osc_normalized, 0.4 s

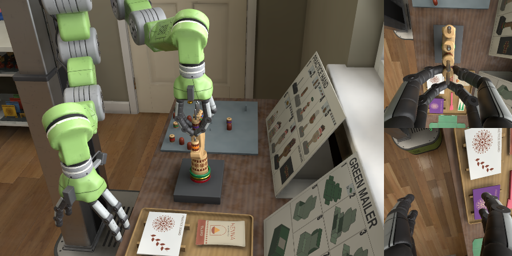R 200 -564 134, 0 1 -100, 98 -20 -1, 126, tips 18 -74 147, 18 74 147, -18 74 147, -18 -74 147. L 401 -309 230, 0 0 -100, 100 0 0, 13, tips 18 14 146, 18 -15 145, -18 -6 146, -18 5 146. Base. Camera 533 -1164 771, -14 84 -53, 99 13 -5

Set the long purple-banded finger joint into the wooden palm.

[0.000, 0.000, 0.000, 0.000, 0.000, 0.000, -1.00, 0.000, 0.000, 0.000, 0.000, 0.000, 0.000, 0.000, 0.000, 0.000, 0.000, 0.000, 0.000, -0.001, 0.001, -0.020, 0.000, 0.000, 0.000, 0.76, 0.000, 0.052, 0.020, 0.000, -0.075, 0.025, 0.000, -0.088, 0.039, 0.000, 0.089, 0.041, 0.000, 0.000, 0.000]
